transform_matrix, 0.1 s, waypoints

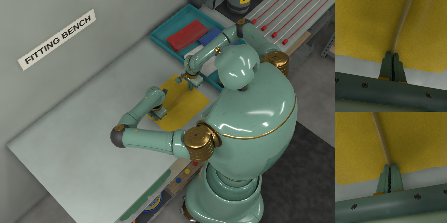R 455 -132 774, 0 0 -100, 100 -1 0, 2. L 458 123 774, 0 0 -100, -100 1 0, 2. Base. Camera -161 704 2330, 34 -36 -87, -72 -69 1
right matrix: 0.015 1.000 0.002 0.455 1.000 -0.015 0.004 -0.132 0.004 0.002 -1.000 0.774; gripper: 0.002
left matrix: -0.007 -1.000 -0.001 0.458 -1.000 0.007 -0.001 0.123 0.001 0.001 -1.000 0.774; gripper: 0.002
base: 0.000 0.000 0.000

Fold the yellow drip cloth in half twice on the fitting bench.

right matrix: 0.012 1.000 0.001 0.454 1.000 -0.012 -0.004 -0.133 -0.004 0.001 -1.000 0.779; gripper: 0.005
left matrix: -0.008 -1.000 -0.005 0.457 -1.000 0.008 -0.003 0.123 0.003 0.005 -1.000 0.779; gripper: 0.005
base: 0.000 0.000 0.001
